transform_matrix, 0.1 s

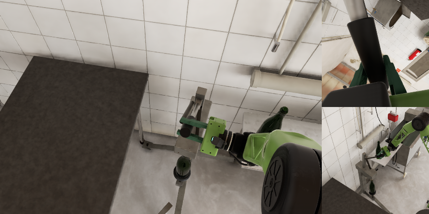R 788 147 581, 17 99 0, -62 11 -78, 34. Base. Camera 383 136 1342, 52 9 -85, 17 -99 0
matrix: 0.765 -0.622 0.169 0.788 -0.129 0.109 0.986 0.147 -0.631 -0.775 0.003 0.581; gripper: 0.034
base: 0.000 0.000 0.000

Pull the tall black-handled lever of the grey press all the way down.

matrix: 0.788 -0.592 0.169 0.783 -0.136 0.101 0.986 0.148 -0.601 -0.799 -0.001 0.572; gripper: 0.000
